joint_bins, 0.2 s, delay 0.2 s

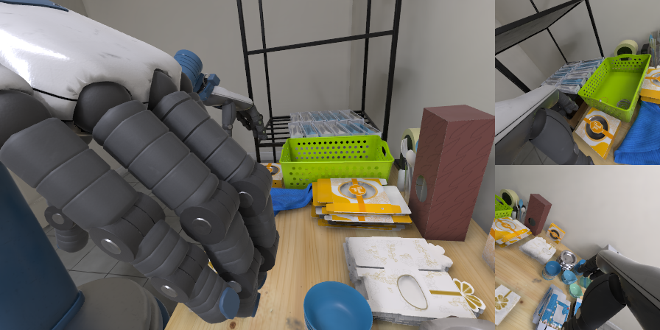R joints 38 33 -24 115 31 -100 33, 739 -259 1022, 0 0 -100, 100 0 0, 136, tips 21 -15 175, 30 148 177, 6 149 178, -18 150 173, -40 147 146. L joints 17 28 -20 122 -4 -111 76, 660 334 888, 14 -5 -99, -55 -83 -4, 133, tips 21 12 176, 30 -140 179, 6 -145 178, -18 -146 173, -40 -145 147. Torso joints 406. Camera 863 -388 1145, -26 88 -41, 97 22 -13

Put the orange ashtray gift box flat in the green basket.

128 128 128 128 128 128 128 255 128 128 128 128 128 128 128 128 128 128 128 128 128 128 128 131 118 129 113 116 125 145 250 128 128 128 128 128 128 128 128 128 128 128 128 128 128 128 128
